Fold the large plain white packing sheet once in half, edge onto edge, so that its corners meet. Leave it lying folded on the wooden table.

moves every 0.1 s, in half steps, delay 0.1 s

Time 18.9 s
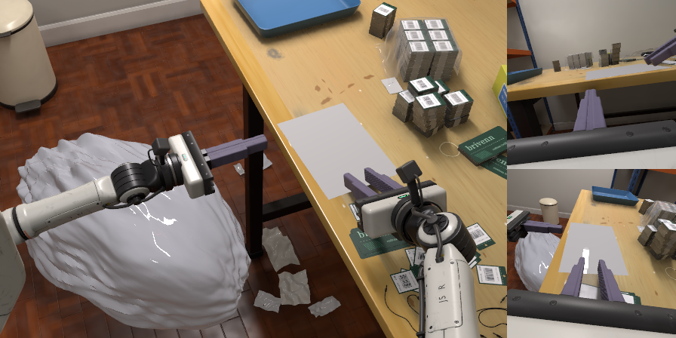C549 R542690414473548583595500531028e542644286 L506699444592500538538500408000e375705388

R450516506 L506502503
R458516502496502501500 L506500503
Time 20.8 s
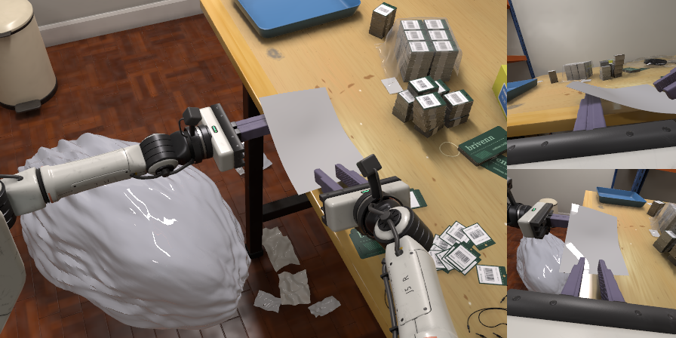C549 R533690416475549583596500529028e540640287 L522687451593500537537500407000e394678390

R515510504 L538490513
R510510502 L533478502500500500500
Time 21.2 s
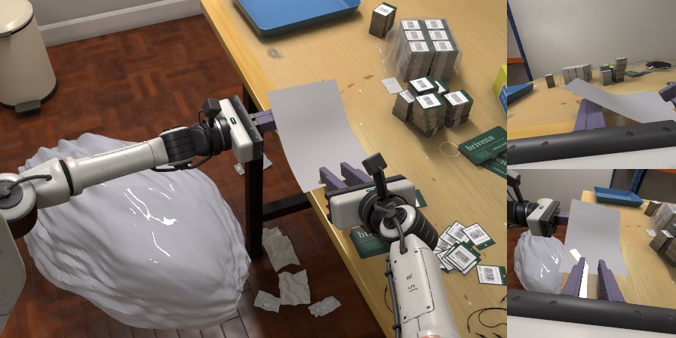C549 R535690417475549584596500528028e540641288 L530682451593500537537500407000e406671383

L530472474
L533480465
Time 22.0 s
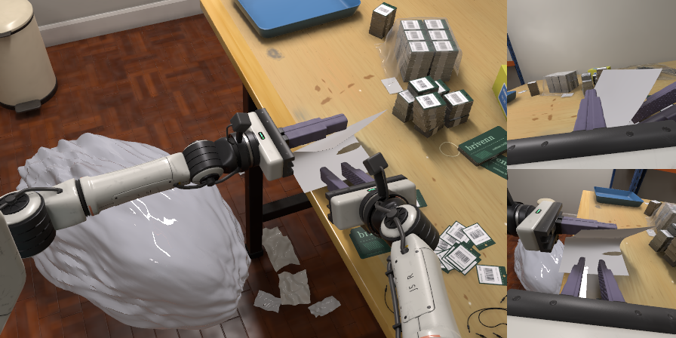C549 R535690417475549584596500528028e540641288 L541680436593501537537500407000e410680379

L506520480
L503520489
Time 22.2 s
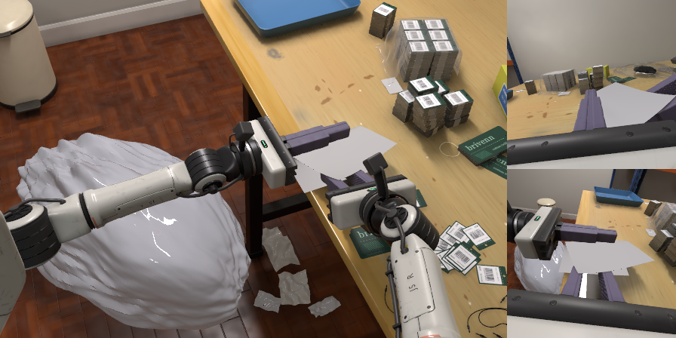C549 R535690417475549584596500528028e540641288 L542682433593500537537501407000e411685377

L503518494
L503512497
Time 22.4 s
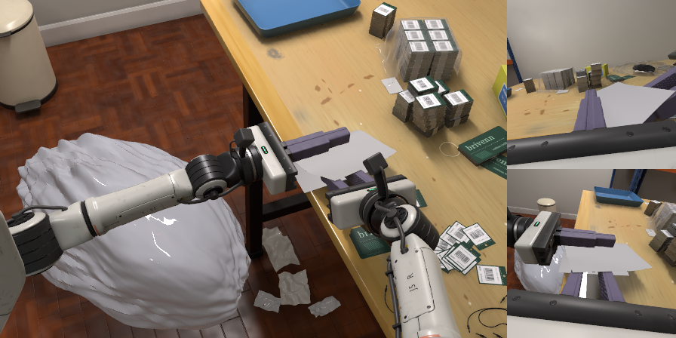C549 R535690417475549584596500528028e540641288 L542683433593500537537501407000e411687377

hold
hold
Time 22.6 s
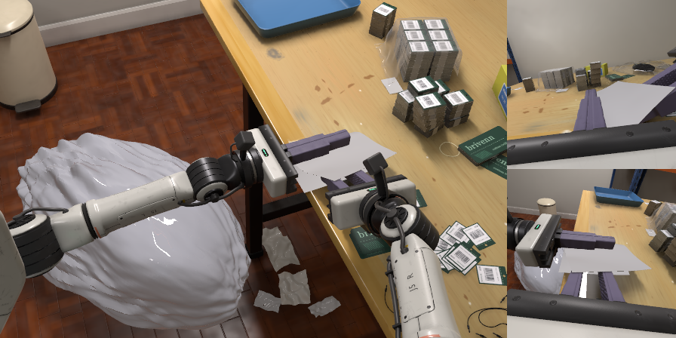C549 R535690417475549584596500528028e540641288 L542684432593500537537500407000e411687376

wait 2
L497488508500498500500
L494476517
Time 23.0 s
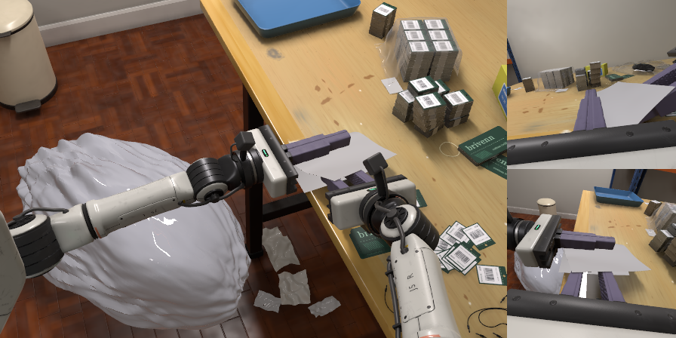C549 R535690417475549584596500528028e540641288 L542684433593500537537500407000e411687376

L491470525
L487472535
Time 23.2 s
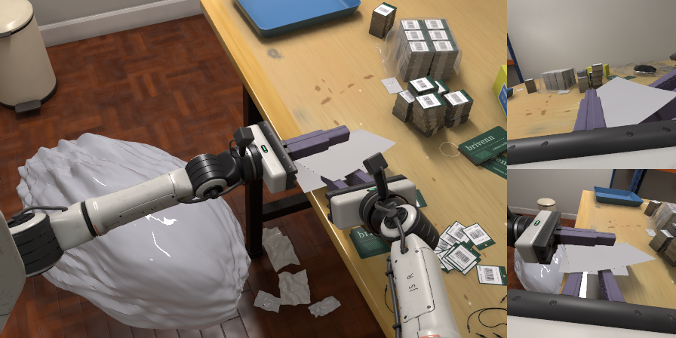C549 R535690417475549584596500528028e540641288 L541681435592500538538500408000e411683378

L480480542
L473490546
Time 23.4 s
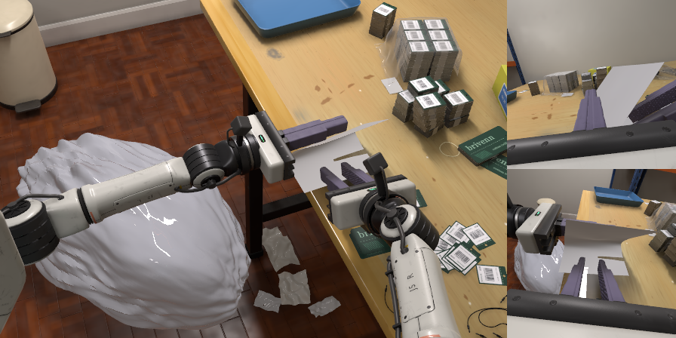C549 R535690417475549584596500528028e540641288 L540678439592500538538500408000e410676380

L468502548
L468512542
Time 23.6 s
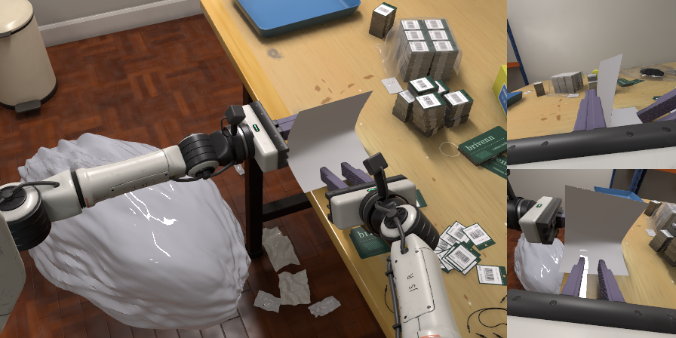C549 R535690417475549584596500528028e540641288 L536676444592499538538500408000e409670382

L468524536
L470532532
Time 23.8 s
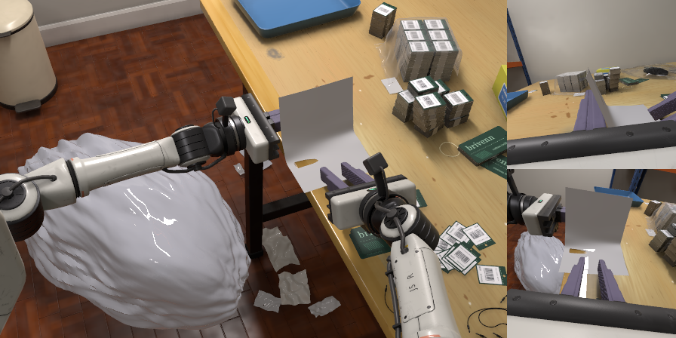C549 R535690417475549584596500528028e540641288 L533678448592500538538500408000e407669383

R499510499 L474538525
R494510497 L479538515
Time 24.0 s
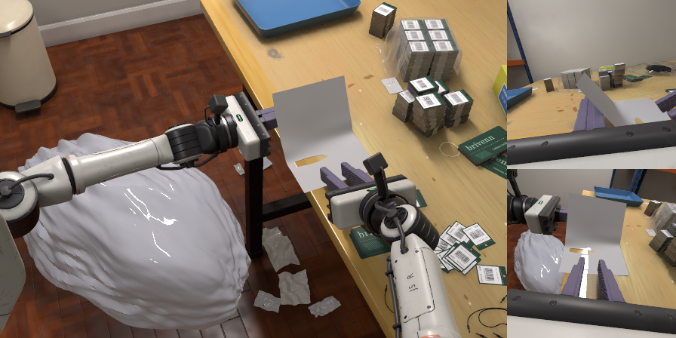C549 R535690417476549584596500528028e540641288 L529681451592500538538500408000e406671384

R486510494 L486528508
R476510490 L493514504
